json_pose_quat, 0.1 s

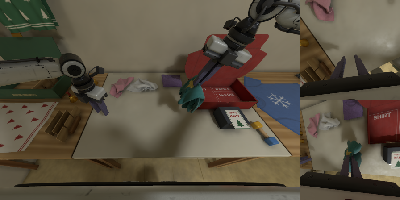R 483 -207 268, 7 26 -96, -22 -94 -27, 8. L 435 245 120, -1 0 -100, -35 -94 0, 37. Base. Head 0 50. Camera 147 0 552, 64 0 -77, 0 -100 0
{"right": {"position": [0.483, -0.207, 0.268], "rotation": [0.135, -0.984, 0.116, -0.022], "gripper": 0.008}, "left": {"position": [0.435, 0.245, 0.120], "rotation": [0.000, 0.984, -0.180, -0.003], "gripper": 0.037}, "base": [0.000, 0.000, 0.000], "head": [-0.001, 0.871]}

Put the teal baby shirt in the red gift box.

{"right": {"position": [0.495, -0.227, 0.266], "rotation": [0.143, -0.972, 0.183, -0.039], "gripper": 0.005}, "left": {"position": [0.434, 0.245, 0.120]}, "head": [-0.002, 0.870]}
